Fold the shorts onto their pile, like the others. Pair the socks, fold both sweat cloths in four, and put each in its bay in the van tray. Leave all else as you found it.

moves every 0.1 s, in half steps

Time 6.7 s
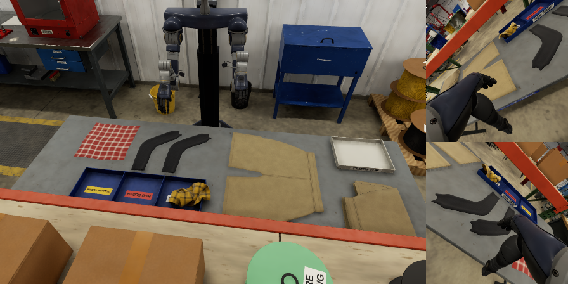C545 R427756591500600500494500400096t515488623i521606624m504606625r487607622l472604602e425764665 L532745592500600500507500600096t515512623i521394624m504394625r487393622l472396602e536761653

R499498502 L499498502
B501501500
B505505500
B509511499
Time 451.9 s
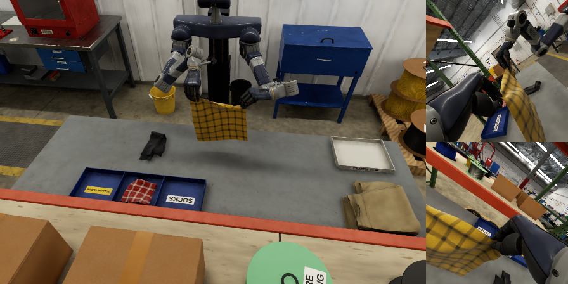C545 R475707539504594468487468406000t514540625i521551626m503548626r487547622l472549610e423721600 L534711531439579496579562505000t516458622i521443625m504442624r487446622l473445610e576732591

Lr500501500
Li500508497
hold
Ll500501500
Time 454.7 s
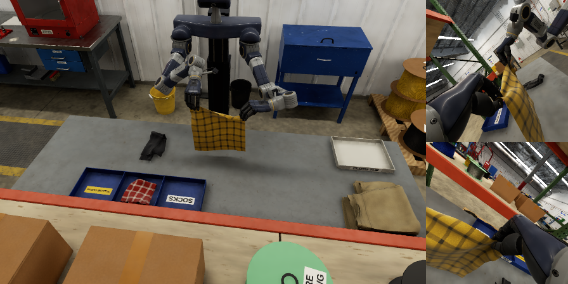C545 R475716531500593463488463408000t514540625i521551626m503548626r487547622l472549610e423726602 L534724521438578494578562508000t516458622i521443625m504442625r487447622l473446610e574732591

R498536493 L498534493498500506500
R498534499e492518512 L499532502
R500530508 L501528511499500502500
R499526518 L501524519499500502500
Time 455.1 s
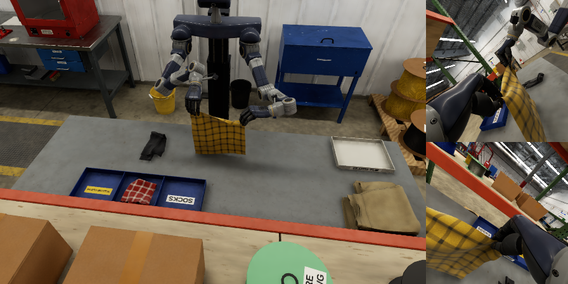C545 R475724531500593463488463408000t514540625i521551626m503548626r487547622l472549610e422731605 L534731522436576493576564508000t516457622i521443625m504442624r487447622l473446610e573735593

R500524527502502501500 L502524528499500502500
R503524532 L503522534499500502500
R505522535502500499500 L504522537e506534529
R504522537 L504522537499500502500
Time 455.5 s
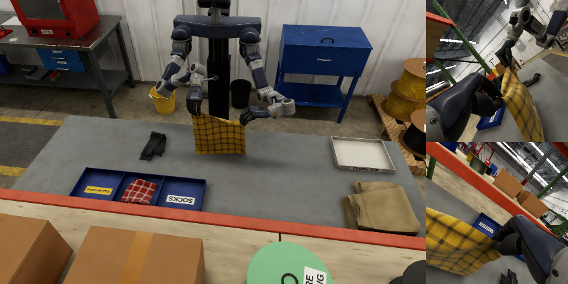C545 R475728536500593464487465407000t514540625i521551626m503548626r487547622l472549610e421736608 L534736528435576493575565508000t516457622i521443625m504442624r487447622l473446610e574743599

R504522537504500499500 L504524537499500502500
R503524532 L503524532501500502500
R504526530502500501500 L502526530501500502500
R504526528502500501500e494516515 L502526530499500502500
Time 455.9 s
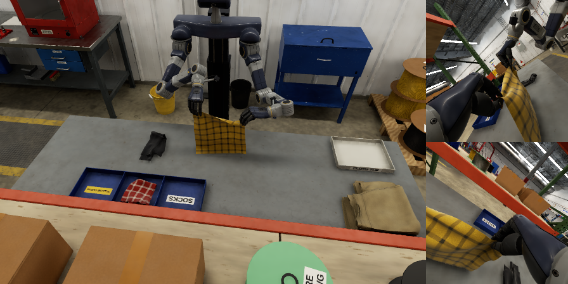C545 R477735544500594466487467407000t514540625i521551626m503548626r487547622l472549610e421741611 L535742535433574493574567508000t516457622i521443625m504443624r487447622l473446610e573750605

R504526528 L504524530499500504500
R502524530502500499500 L504524530
R502524530504500499500 L504524530499502502500
R502526528 L502524528499502502500
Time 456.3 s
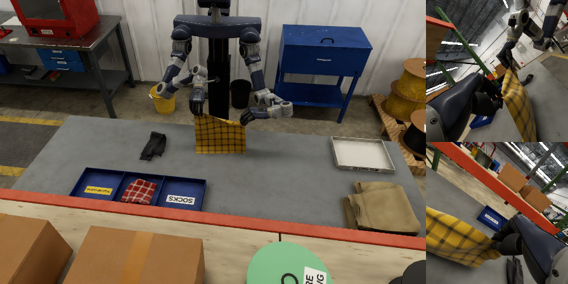C545 R478741550501595468487468406000t514540625i521551626m503548626r487547622l472549610e420745615 L536748542432573493572569507000t516457622i521443625m504443624r487447622l473446610e572756611

R502526528 L502524528501500502500
R502526528502500501500 L504524528501500502500
R502524530 L504524528499500504500
R502524528 L504526528
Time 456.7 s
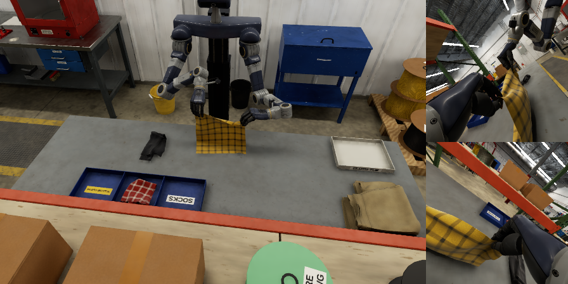C545 R478747556500595469487469406000t514540625i521551626m503548626r487547622l472549610e420749620 L537754547430571492571570507000t516457622i521443625m504443624r487447622l473446610e570760617

R502524528 L504528528499500502500
R502524528e493516523 L502526528
R502526528e493516523 L502526528501502502500
R502526528 L502526528499502504500
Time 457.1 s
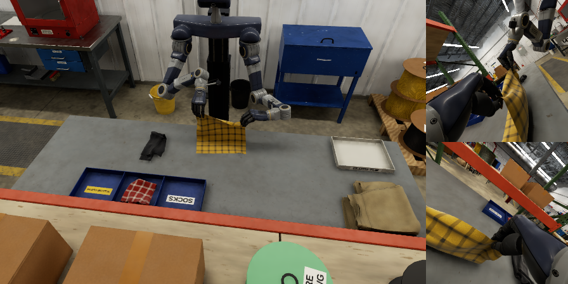C545 R479753562500595469487469406000t514540625i521551626m503548626r487547622l472549610e420753625 L538760553429570493569572507000t516457622i521443625m504443624r487447622l473446610e569764623

R502524530 L502524528499500504500
R502526530 L502524528
R502526530 L502526528501500502500
R503524526 L503524526
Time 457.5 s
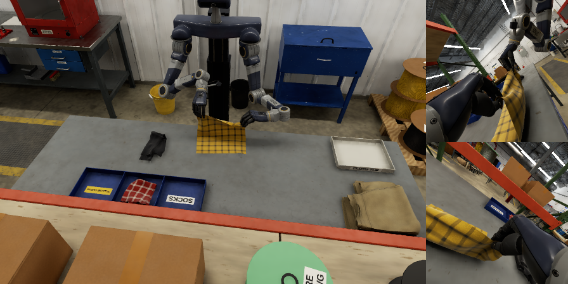C545 R480758568500595469487469406000t514540625i521551626m503548626r487547622l472549610e420758632 L538766559427568493568573507000t516457622i521443625m504443624r487447622l473446610e566767629

R502520521 L503520524499500502500
R502514515 L503514518
R501508511 L500510513
R500504506
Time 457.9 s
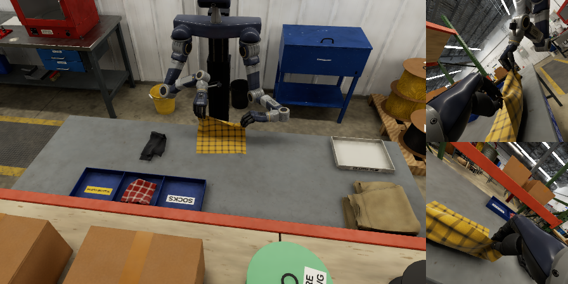C545 R480761571500595469487469406000t514540625i521551626m503548626r487547622l472549610e420761636 L539769562427567492567574507000t516457622i521443625m504443624r487447622l473446610e565768632

R499502504
L499498502
hold
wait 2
R497498495502498499500 L501500498
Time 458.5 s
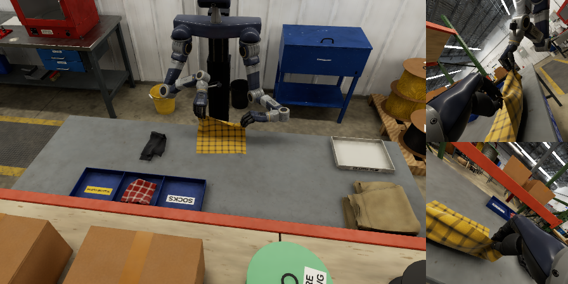C545 R480762571500595469487469406000t514540625i521551626m503548626r487547622l472549610e420761637 L539769562427568492567574507000t516457622i521443625m504443624r487447622l473446610e565768632

R498498487 L500500492
R500500479504498499500 L500500485499498502500
R500500473506498500500 L499500481
R500502471506498500500e496482470 L500498479498496499500
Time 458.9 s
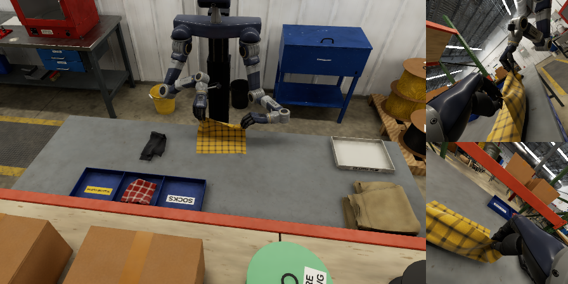C545 R480762566501596473488473404000t514540625i521551626m503548626r487547622l472549610e420759633 L539769559426567492566574507000t516457622i521443625m504443624r487447622l473446610e566767630

R500502471506498500500e496482472 L499498481
R500500473506498500500 L501498484500498500500
R500500473506498500500 L501500484500498500500
R500502473506498500500 L501502484
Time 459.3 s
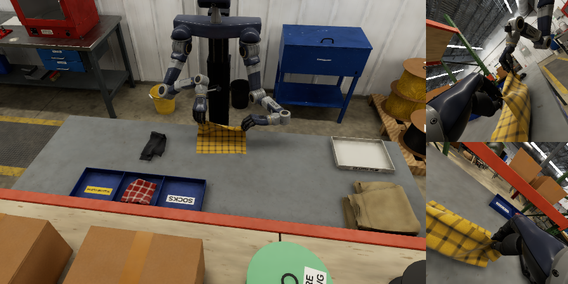C545 R480762560502597477490478403000t514540625i521551626m503548626r487547622l472549610e420755628 L539769555426567490566574509000t516457622i521443625m504443624r487447622l473446610e567766627

R500504473506498500500 L501500484500498500500
R500506473506498502500 L499502483500496500500
R500508473506500502500 L499504483
R499510475506500502500 L500504485498498499500
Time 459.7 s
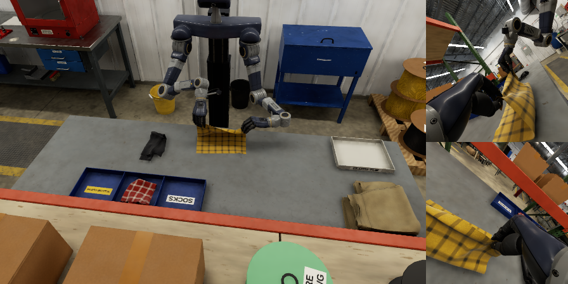C545 R480764553501599483491484402000t514540625i521550626m502548626r487547622l472549610e421753623 L539770550426567489566574510000t516457622i521443625m504443624r487447622l473446610e568765625

R501510475506498502500 L500506485
R501512475506498502500 L500508485500498500500
R501512475504498501500 L500508485
R501514475504498501500 L500510485500498500500
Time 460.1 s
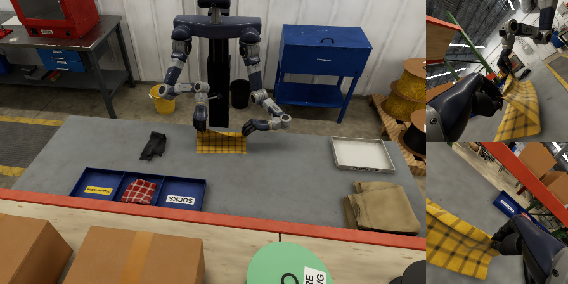C545 R481767547500599488493488401000t514540625i521550626m502548626r487547622l472549610e422750620 L540772546427567488566574511000t516457622i521443625m504443624r487447622l473446610e569763622

R500516477506498500500e503486484 L498510487
R500514477506500500500 L498510487500498500500
R498516479506500500500 L500510485
R497518480506498500500 L500512485498496499500
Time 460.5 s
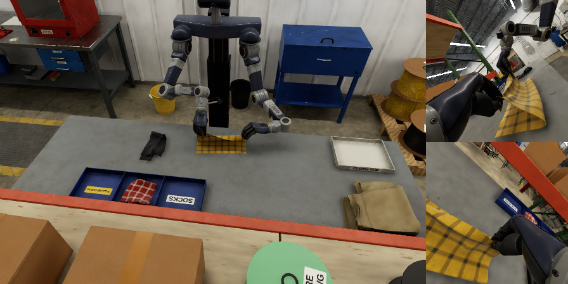C545 R481771542500600493493493400000t514541625i521550626m502548626r487547622l472549610e423748617 L540775542427567487566575511000t516457622i521443625m504443624r487447622l473446610e569762619

R497520480506498500500 L500514487
R497520480507498498500 L500514487
R497520480507498498500 L500512485500498500500
R499522481506500500500 L498514487
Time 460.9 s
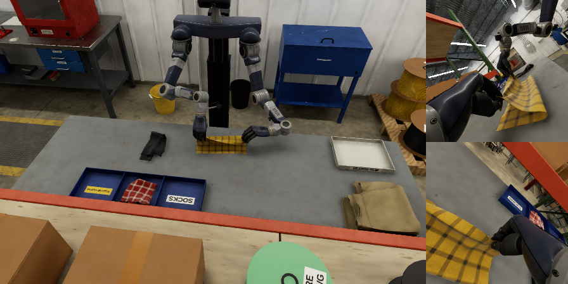C545 R481775537500600498495499400000t513541625i521550626m502548626r487547622l472549610e425746615 L540778539427567485566575512000t516457622i521443625m504443624r487447622l473446610e570760617

R499522483506500500500 L497516489501496498500
R498522487508500500500 L497516489
R498522487508500500500 L497518489
R498524487507500498500 L499518489500498500500
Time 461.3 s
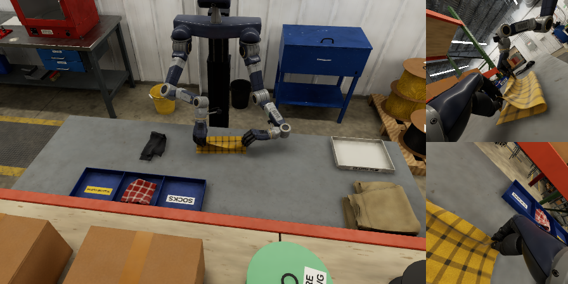C545 R481781533500600506495506400000t513541625i521550626m502548626r487547622l472549610e427745612 L539783536427567484566574514000t516457622i521443625m504443624r487447622l473446610e570759614

R498524487507500498500 L498518491
R497522489506500500500 L498516493498498499500
R496520491506500500500 L499514496
R499516496 L501510498
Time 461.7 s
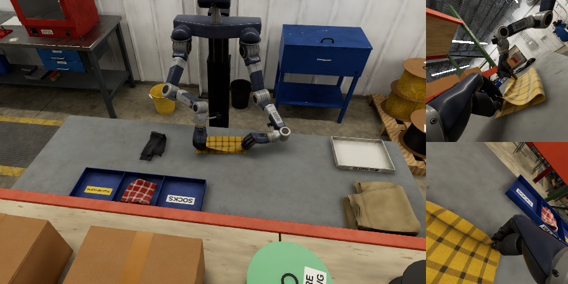C545 R480787530501599511495511401000t513541625i521550626m502548626r487547622l472549610e430744610 L539787533428567483565574514000t516457622i521443625m504443624r487447622l473446610e570757612

R499510498502500501500 L500508500
hold
R499500502
hold
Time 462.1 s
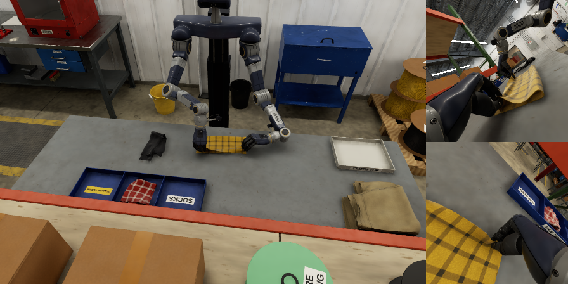C545 R480788530501599512495512401000t513541625i521550626m502548626r487547622l472549610e431743610 L540788533428567483565574514000t516457622i521443625m504443624r487447622l473446610e570757611

hold
hold
R497498495m502493496 L494492498
R498496487t503519493i499490496m502495497r500501500l500502500 L490488497t501494498i499505499m501501500r500497500l499497500
R498490485t502504498i500502500m501505499r500508500l500508500 L499490498t500505501i499498500m500496501r500492500l499492500
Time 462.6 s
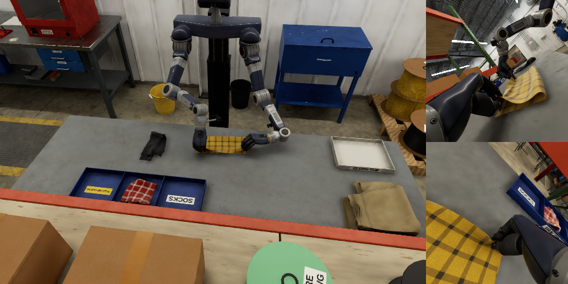C545 R480788528501599512495512401000t514541625i521550626m503549626r487547622l472549610e431743609 L539787532428567483566574514000t516457622i521443625m504443624r487447622l473445610e570757611

R498484487t501501499i500504501m501504499r500506500l501505499e502480486 L509494498t499510502i500495500r500491500l500492500
R498478493498498499500t501491499i500512500m500513500r500515501l500511500 L519496499t499515502i500490501m500492501r500491500l500493500
R496476499496496501500t503498500i500509501m500504500r500503500l500503500 L527496501t500509501i500495500m500497500r500496500l501496500
R498476501496496501500t502491499i500512498m500509500r500509499l500509500 L529496502t500507500i500495500m500495500r500495500l500494500
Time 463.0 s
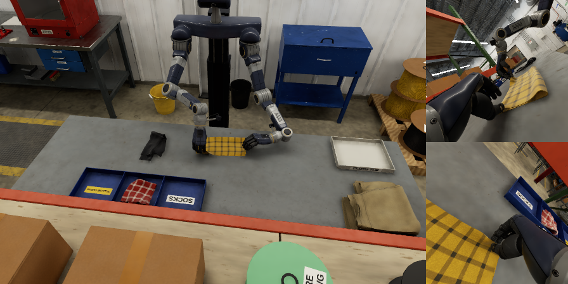C545 R480784526500599511496511401008t515536624i521558626m504559626r487559622l472559609e431740607 L543786532428567483565574514019t515470624i521436625m504436625r487436622l472436610e572755610

R499474502496494501500t500498500i500503499m500501500r500501499l500504500 L529496502m500498500
R501476504494492498500t500490500i500508499m500510500r500509500l500508500 L526492503501498498500m500497500r500497500l500496500
R500478506494492498500t500496500i500502500m500504500r500504500 L524488505501496496500t500502500i500498500r500498500
R499480510496492501500t500489500i500510500m500511499r500511500l500511500 L521484506502492492500
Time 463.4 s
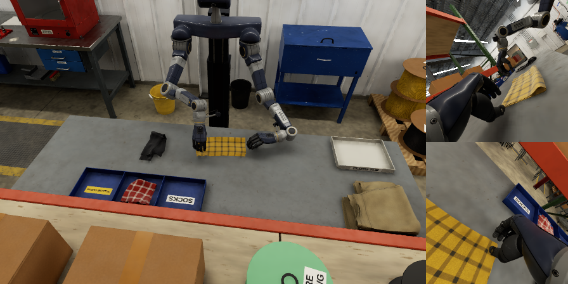C545 R480779526500600507502507400023t515528624i521566625m504566626r487565622l472566609e429740608 L549785532429568482566573516025t515473624i521433625m504433625r487433622l472431610e575753609

R500480513496490501500t500497500i500502500m500502500r500503500l500504500 L521480506503490490500m500499500r500499500l500498500e510514524
R501480511494488498500t500493500i500507500m500507500r500507500l500508500 L521480506505488489500r500499500
R499482510494488498500t500497500i500503500m500503500r500503500l500503500 L521480506506486487500t500501500i500499500m500498500r500499500
R500484513494488498500t500496500i500504500m500504500r500505500l500505500 L519478506504486485500m500499500r500499500
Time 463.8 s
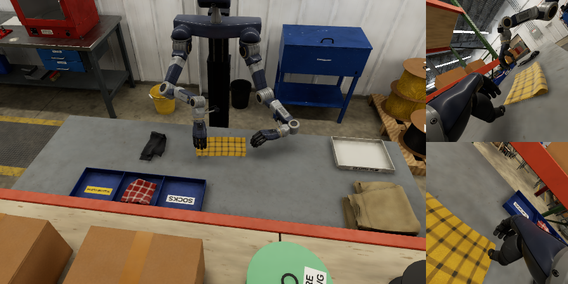C545 R481775528500600503510503401036t515522624i521572625m504572625r487572622l472575609e426741610 L555781532437575479570567525027t515474624i521432625m504432625r487431622l472429610e576757616

R500486513496486499500 L517478505504486485500t500502500i500498500m500498500r500498500l500499500
R499488510496486499500 L517478507506488487500m500499500
R499490510498488499500 L517478507505488489500t500503500i500498500m500498500r500498500l500498500
R501492511498488499500 L517476507505488489500
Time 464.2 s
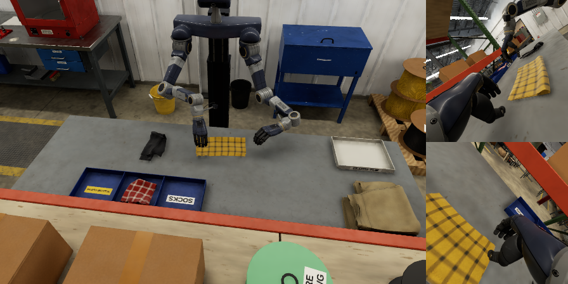C545 R481773530500600500520500402039t515520624i521574625m504574625r487575622l472577609e423742611 L559777533448582476574558534031t515476624i521430625m504430625r487429622l472428610e576760620

R503490511498486499500 L518476509506488487500t500503500i500498500m500498500r500498500l500497500
R502492513498486499500 L518476509506488487500
R500492513498488499500 L516478509508488488500t500503500i500497500m500497500r500497500l500497500
R501492511498488499500 L516478511508486488500m500498500
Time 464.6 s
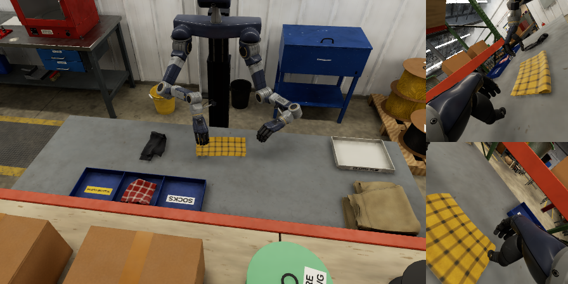C545 R482771532500600499530499405039t515520624i521574625m504574625r487575622l472577609e422742613 L564772535458587476575548544036t515479624i521428625m504428625r487427622l472425610e576761622

R502492509498486499500 L514478510508486488500t500503500i500497500m500497500r500497500l500497500
R504494509498486499500e489494501 L514476510508486488500
R503494511498486499500 L513474512508486488500t501503500i500497500m500497500r500497500l500497500
R503494511498486499500 L513474514510486486500
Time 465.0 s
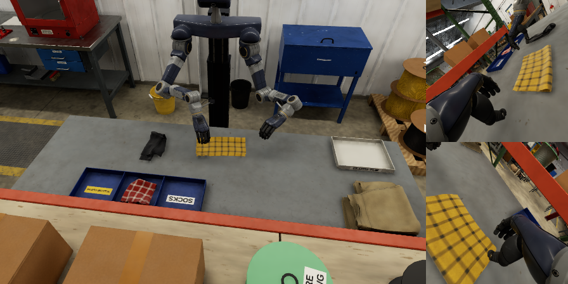C545 R482770534501600497540497409039t515520624i521574625m504574625r487575622l472577609e419742613 L568768537469592477574538556042t515482624i521425625m504425625r487424622l472422610e577761624

R503496511501486498500 L513476514510486486500t500503500i500497500m500497500r500497500l500497500
R501498511501486498500 L511478512510488488500
R502498509500488500500 L507482510509490490500t500503500i500498500m500498500r500498500l500498500
R504498507500492500500 L506484508507492492500
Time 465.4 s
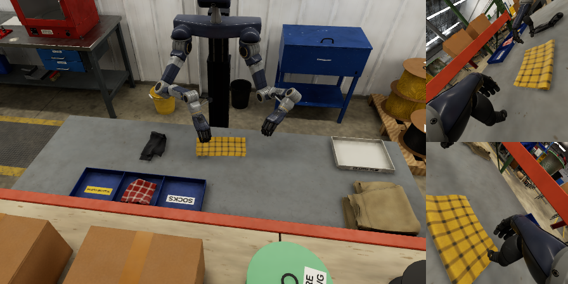C545 R483769535501600497550497413039t515520624i521574625m504574625r487575622l472577609e418742614 L571763539480596482571527565048t515485624i521422625m504422625r487421622l472419610e578761624

R502498507500494500500 L505488506504494495500i500499500
hold
hold
hold
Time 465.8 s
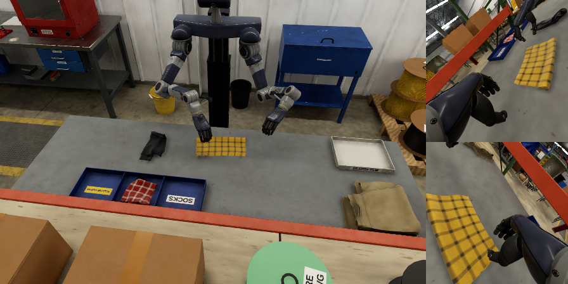C545 R484769536501600497552497415039t515520624i521574625m504574625r487575622l472577609e418742614 L572762540483597483570524568050t515486624i521421625m504421625r487421622l472419610e578760623

R503498503500494500500
R510500503498488499500
R515502504498480499500
R518504509500476500500
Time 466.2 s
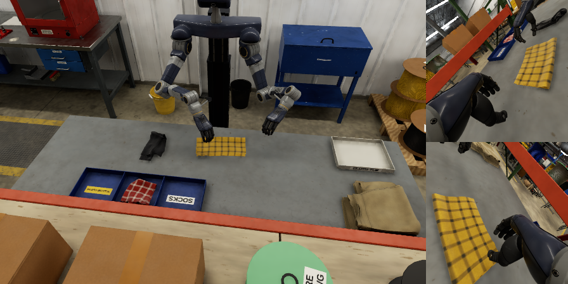C545 R486770536502600497562497421039t515520624i521574625m504574625r487575622l472577609e419742614 L572762540482597483570524567050t515486624i521421625m504421625r487421622l472419610e578760623

R518504509500474500500
R519504508501474498500
R519506508501474498500
R519508508500474500500
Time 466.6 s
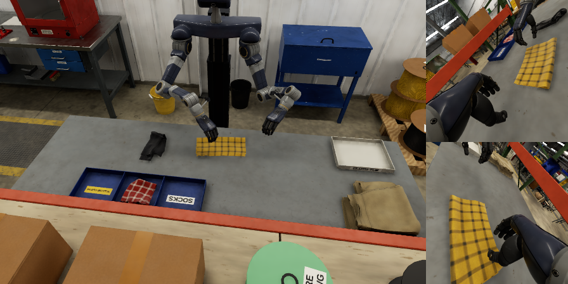C545 R491771538503600498576497435039t515520624i521574625m504574625r487575622l472577609e420741612 L572762540482597483570524567050t515486624i521421625m504421625r487421622l472419610e578760623

R519508508498474499500
R519508508498474499500
R519510508500474500500
R521512508500474500500
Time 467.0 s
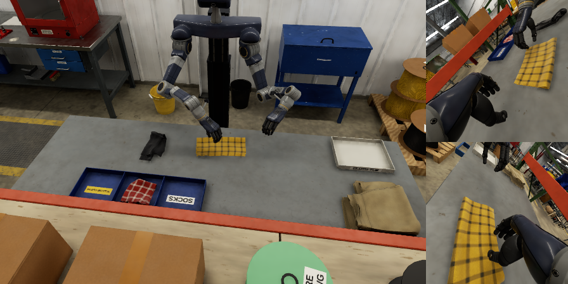C545 R495774539503600498588497452039t515520624i521574625m504574625r487575622l472577609e423740610 L572762540482597483570524567050t515486624i521421625m504421625r487421622l472419610e578760623

R522514509501474498500
R520514510501472498500
R520516510500472500500
R522518509500472500500e522488483
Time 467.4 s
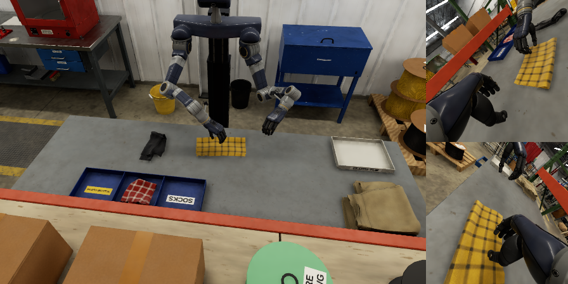C545 R500777540504600499595496470039t515520624i521574625m504574625r487575622l472577609e428739608 L572762540482597483570524567050t515486624i521421625m504421625r487421622l472419610e578760623

R521520508500472500500e523488484
R519522508500476500500e526492489
R514524508500480500500
R510524507498484499500
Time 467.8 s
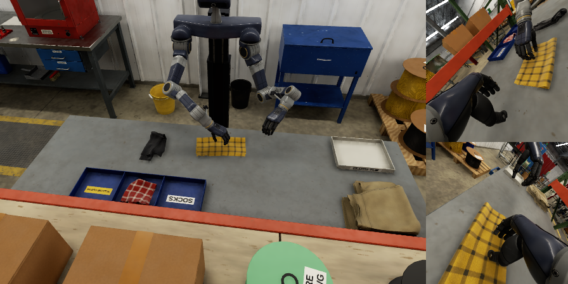C545 R505783542503600500599497490039t515520624i521574625m504574625r487575622l472577609e433737605 L572762540482597483570524567050t515486624i521421625m504421625r487421622l472419610e579760623

R507524506498488499500
R503524505500492500500
R501520504500494500500
R499514502
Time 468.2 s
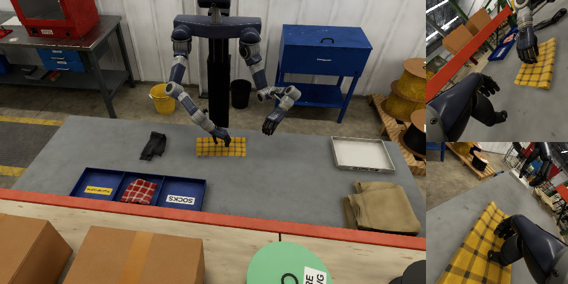C545 R506788542504600500600496496039t515520624i521574625m504574625r487575622l472577609e436738605 L572762540482597483570524567050t515486624i521421625m504421625r487421622l472419610e579761623

hold
R499500504
R499498504
hold
R498500501
